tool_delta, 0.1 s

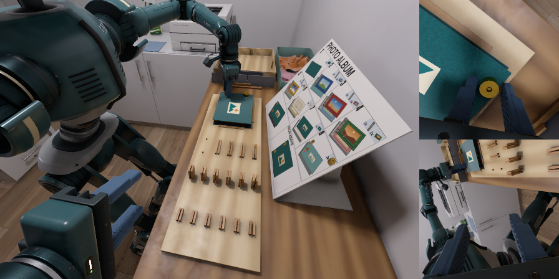R -118 252 138, 17 47 87, -9 89 -46, 51. L 64 414 697, 0 100 0, -21 0 98, 31. Base. Camera 1316, -1 71 71, 100 2 0

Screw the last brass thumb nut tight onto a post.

R500500500 L500500500500500440500 B500500500
